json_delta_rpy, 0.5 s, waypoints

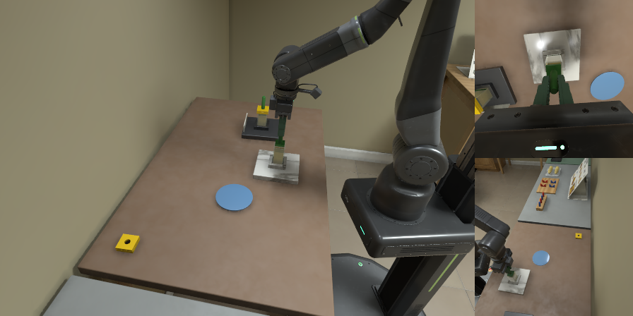R 379 -211 156, 0 0 -100, 26 97 0, 13. Camera 579 595 663, -6 -79 -60, -100 6 1

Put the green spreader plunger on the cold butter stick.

{"arm": {"position": {"x": -0.1, "y": 1.7, "z": -2.7}, "grip": 0.08}}
